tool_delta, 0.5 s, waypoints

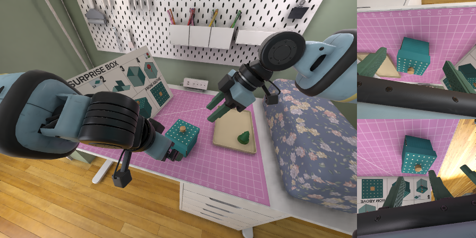R 103 270 299, -50 86 5, -10 0 -100, 46. L -47 326 210, 25 89 37, -83 0 55, 110. Base. Camera 467, 0 71 70, 100 0 0

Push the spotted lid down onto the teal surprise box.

R502500496500500500500 L500500498500500500500 B500500500
